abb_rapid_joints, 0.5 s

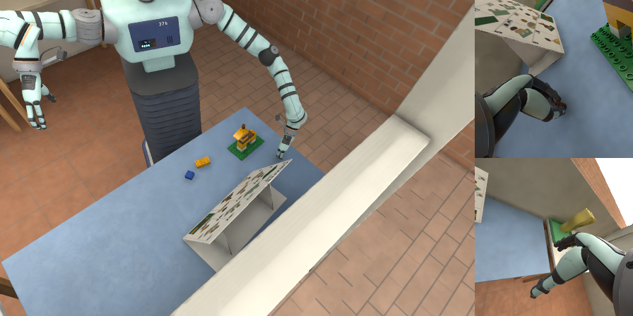R joints 97 100 -66 113 -126 101 -154, 450 -379 485, 0 0 -100, 94 -34 0, 81, tips 13 -10 103, 18 89 104, 3 89 105. L joints 39 53 -46 51 122 -51 -50, 538 402 21, 0 0 -100, -74 67 0, 9, tips 13 -27 104, 18 -51 105, 4 -48 105. Torso joints 299. Camera 1169 -124 1156, -50 24 -83, 36 93 6
T_ROB_R: MoveAbsJ [97.1,100.0,-66.1,113.0,-126.4,101.1,-154.4], vmax, fine, tool0;
T_ROB_R: g_MoveTo 80.6;
T_ROB_R: Set_thumb [12.7,-10.3,103.3];
T_ROB_R: Set_index [17.8,89.0,104.3];
T_ROB_R: Set_middle [3.4,89.5,105.3];
T_ROB_L: MoveAbsJ [39.5,52.9,-46.4,50.7,121.6,-51.5,-49.9], vmax, fine, tool0;
T_ROB_L: g_MoveTo 9.4;
T_ROB_L: Set_thumb [12.7,-27.4,104.3];
T_ROB_L: Set_index [18.1,-50.7,105.0];
T_ROB_L: Set_middle [3.6,-48.1,105.1];
Set_torso [299.1];

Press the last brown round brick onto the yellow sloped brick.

T_ROB_R: Set_thumb [12.6,-10.2,103.3];
T_ROB_L: MoveAbsJ [39.5,55.6,-46.9,55.0,120.8,-51.5,-46.3], vmax, fine, tool0;
T_ROB_L: g_MoveTo 0.0;
T_ROB_L: Set_thumb [13.3,-33.6,102.6];
T_ROB_L: Set_index [17.5,-47.0,103.6];
T_ROB_L: Set_middle [3.8,-45.9,104.0];
